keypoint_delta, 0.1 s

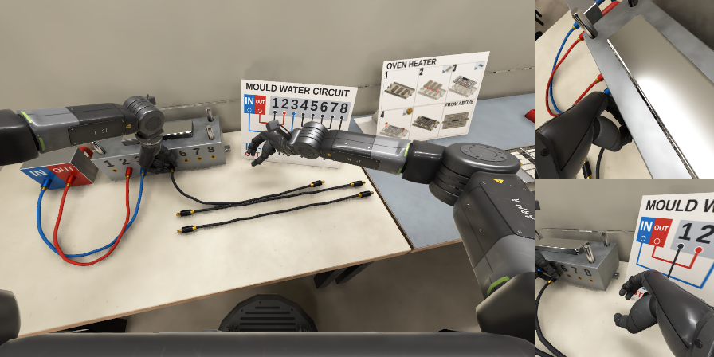R -46 497 469, -63 77 -12, -19 0 98, 34, tips 14 23 125, 24 71 125, 6 72 125, -10 40 66, -21 39 60. L -325 532 464, 38 91 18, 90 -40 18, 16, tips 14 -31 124, 23 -62 126, 6 -62 126, -10 -43 56, -22 -42 51. Base. Head 0 52. Camera 588, 0 79 61, 100 0 0

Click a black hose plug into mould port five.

R500500500499500504501500495t500500500i500500500m500500501r500500500l500500500 L500499500504499501496503500t500500499i500499500m500499499r500500500l501501500 B500500500
